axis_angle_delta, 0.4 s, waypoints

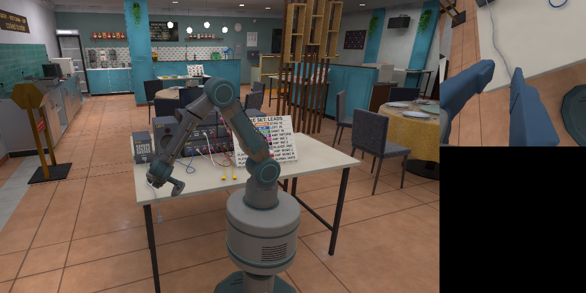R 154 470 893, 75 10 -65, -28 -84 -46, 31. Base. Camera -1000 402 1511, 92 -18 -36, -20 -98 -1

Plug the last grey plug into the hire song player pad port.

position: -4.4 -0.7 -7.5; rotation: -0.76 -0.12 0.64 26.7
